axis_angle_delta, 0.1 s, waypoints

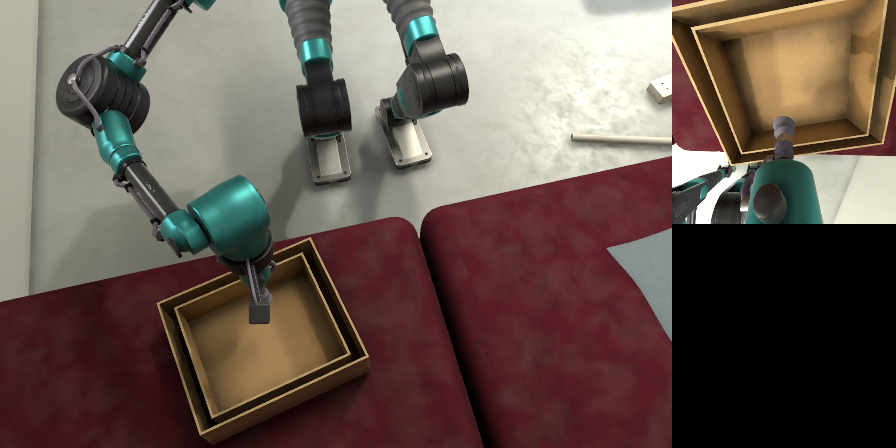R 576 -263 97, 19 -1 -98, 28 -96 7, 40. Camera 918 -178 888, -48 4 -88, 20 98 -7

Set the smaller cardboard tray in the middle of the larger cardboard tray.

position: -1.4 2.9 5.5; rotation: -0.10 -0.99 0.00 14.5
